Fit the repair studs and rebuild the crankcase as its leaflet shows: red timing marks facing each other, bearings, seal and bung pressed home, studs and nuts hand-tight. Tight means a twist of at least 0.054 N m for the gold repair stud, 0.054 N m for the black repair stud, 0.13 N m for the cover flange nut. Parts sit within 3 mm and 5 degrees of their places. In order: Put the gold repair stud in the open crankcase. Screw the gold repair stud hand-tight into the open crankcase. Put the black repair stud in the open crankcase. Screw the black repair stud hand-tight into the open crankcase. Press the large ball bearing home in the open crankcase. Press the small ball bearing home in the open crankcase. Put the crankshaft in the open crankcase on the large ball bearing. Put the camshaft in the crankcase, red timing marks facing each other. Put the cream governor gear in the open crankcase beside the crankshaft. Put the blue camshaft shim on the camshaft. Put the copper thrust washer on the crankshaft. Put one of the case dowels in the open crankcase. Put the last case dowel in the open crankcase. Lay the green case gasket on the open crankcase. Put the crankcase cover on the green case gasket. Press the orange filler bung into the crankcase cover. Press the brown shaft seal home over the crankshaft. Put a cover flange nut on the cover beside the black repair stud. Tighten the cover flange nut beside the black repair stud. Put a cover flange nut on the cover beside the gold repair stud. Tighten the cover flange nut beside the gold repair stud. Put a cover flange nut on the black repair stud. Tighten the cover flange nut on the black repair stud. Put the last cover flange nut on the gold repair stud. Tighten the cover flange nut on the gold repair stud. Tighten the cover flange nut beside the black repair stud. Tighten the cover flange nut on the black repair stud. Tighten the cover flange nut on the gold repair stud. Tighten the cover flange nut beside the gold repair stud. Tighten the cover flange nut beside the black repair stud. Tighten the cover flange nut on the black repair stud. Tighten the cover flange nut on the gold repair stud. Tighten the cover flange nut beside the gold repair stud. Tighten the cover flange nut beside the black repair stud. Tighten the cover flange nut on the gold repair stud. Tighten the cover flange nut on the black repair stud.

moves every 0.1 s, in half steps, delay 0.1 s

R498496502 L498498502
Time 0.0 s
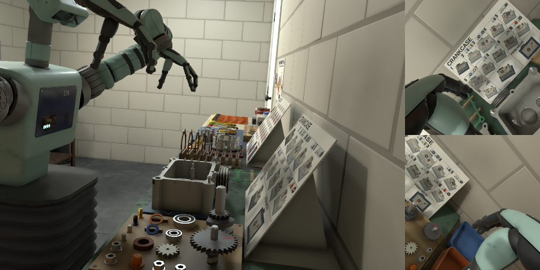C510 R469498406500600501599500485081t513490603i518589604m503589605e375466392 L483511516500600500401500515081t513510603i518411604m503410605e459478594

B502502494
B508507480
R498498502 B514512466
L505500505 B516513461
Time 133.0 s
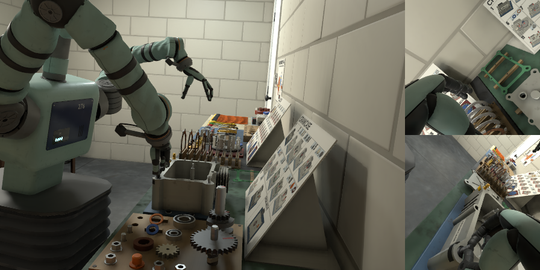C510 R478567477499600500536500593001t514527590i516544592m505537555e435470420 L496524589500600500401500511081t513510603i518411604m503410605e411496630

R496498496500612500500
R496498498500612498500e509488545
R496498498498612498500e525506536
R494498498498612500500e533512548
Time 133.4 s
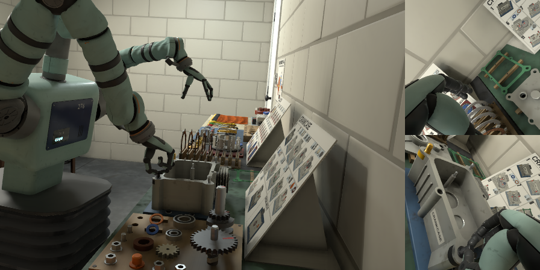C510 R478567476500600501594500533001t513527590i516544592m505537553e433465428 L496524589500600500401500511081t513510603i518411604m503410605e411496630

R494498498500610502500e531508570
R494498500500610500500e517496599
R492498503498612500500
R492498503498612500500
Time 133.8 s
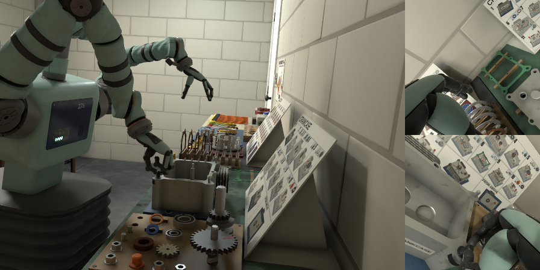C510 R478567475500600501587500451001t513527590i516544592m505537553e438466442 L496524589500600500401500511081t513510603i518411604m503410605e411496630

R494498504500586500500
R496498504500540500500
hold
hold
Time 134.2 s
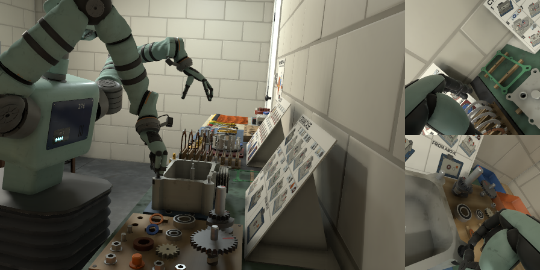C510 R477567475500600500543500410000t514528590i516545592m505537553e437466459 L496524589500600500401500511081t513510603i518411604m503410605e411496630

R498498502
Rt501504498i501495497
R498498502500498500500t500499500i500499500
R500498502500472500500i500501500e504500476
R500498502502430500500t500498500i500502500
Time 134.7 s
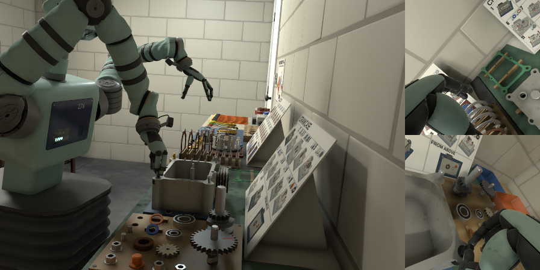C510 R477567475500600500543500410001t513528590i516545592m505537553e437466459 L496524589500600500401500511081t513510603i518411604m503410605e411496630

R500498500502402500500t500498500i500502499
R500498500500390500500t500497500i500502499
R500498500502388500500t500496500i499507499m500500503
R500498500502388500500t501498500m500500505
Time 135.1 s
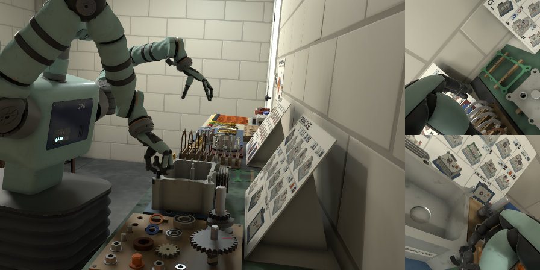C510 R477567476500600500590500457005t513525590i515548592m505537553e438466442 L496524589500600500401500511081t513510603i518411604m503410605e411496630

R500498500502388500500t501501500m500500506
R500498500502388500500i500501500m500500505
R498500500502394500500m500500504e478514447
R496500502502404500500m500500502
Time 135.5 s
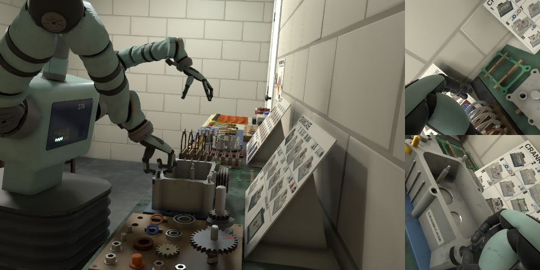C510 R478567476499600500592501540008t514524590i515554591m505537559e435475414 L496524588500600500401500511081t513510603i518411604m503410605e411496630

R500496506502410498500m500500502e493436597
R504492506504406498500e508450612
R498492502502396500500e524498555
R494496498498390502500m500500501e540538497
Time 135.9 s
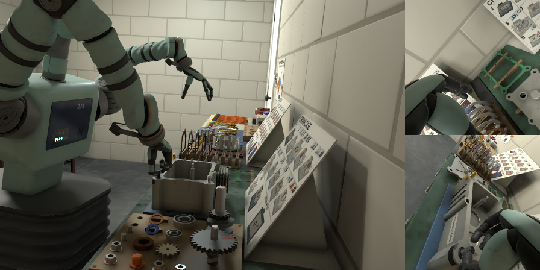C510 R478567477501600501542499591009t514524591i515554591m505536562e434466427 L496524589500600500401500511081t513510603i518411604m503410605e411496630

R496500494498388502500t500502499e550562473
R498500494498388502500e553566486
R498498498498396500500t500502499
R498496502498434500500t500501500
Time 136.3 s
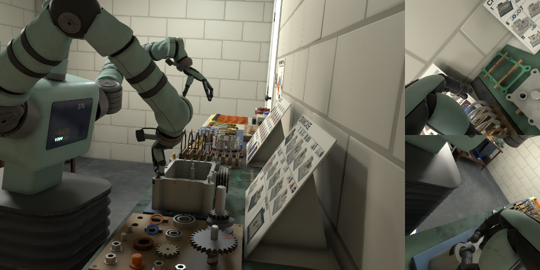C510 R477567477500600500458500591008t514525590i515554591m505536562e443477425 L496524588500600500401500511081t513510603i518411604m503410605e411496630

R496496502500476502500
hold
R498498496500500500500
Rt500499500i500498500
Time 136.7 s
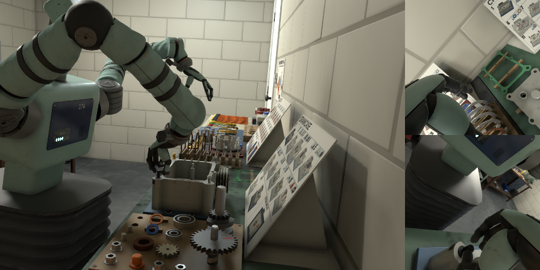C510 R477567477499600499433500574007t514525590i515554591m505536562e447480427 L496524589500600500401500511081t513510603i518411604m503410605e411496630

Ri500495500
hold
Ri500495500
Ri500495500
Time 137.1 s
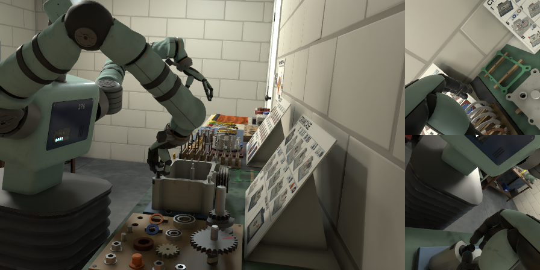C510 R477567477499600499433500574006t514525590i515550592m505536562e447480428 L496524589500600500401500511081t513510603i518411604m503410605e411496630

Ri500495500
Ri501495500
Rt500501500i500499500
Rt501504499i501497498m500500499
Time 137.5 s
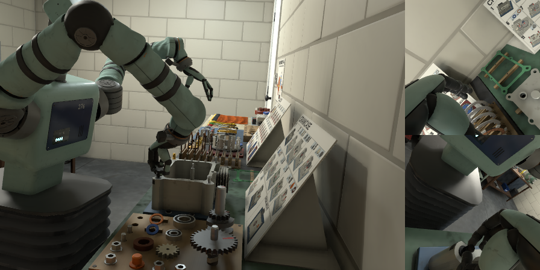C510 R477567477499600499433500574004t514525590i516546592m505536562e447480428 L496524589500600500401500511081t513510603i518411604m503410605e411496630

Rt501507497i501495496m500500497
R498498498t501509496i502492494
Rm500500497
R498496498500506500500t501508497i501491495m500500497
R498496498500542500500t501508497e486498465
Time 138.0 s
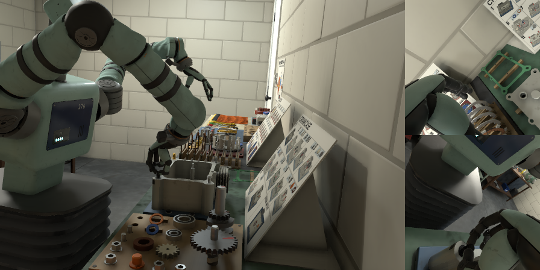C510 R477567477499600499433500574000t515528589i519545591m505536559e447480428 L496524589500600500401500511081t513510603i518411604m503410605e411496630

R500498498500586498500m500500497
R500498498502608498500
R500498498502610500500
R500498496500612500500m500500498
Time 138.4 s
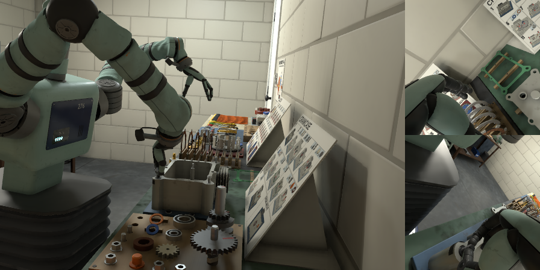C510 R477567477500600500482500598001t515527590i516545591m505537556e441476420 L496524588500600500401500511081t513510603i518411604m503410605e411496630

R498496496500612500500
R498496496500612500500
R498498496500610500500t501509496m500501498
R498498496500612500500e499480546
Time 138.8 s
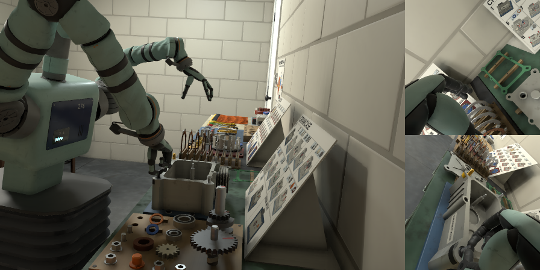C510 R478567476499600501563500578001t515527590i516545592m505537554e433468422 L496524589500600500401500511081t513510603i518411604m503410605e411496630

R498498496500612500500e517498537
R496498496498610500500e531512536
R494498496498610500500e534512554
R492498499498612500500e522498593
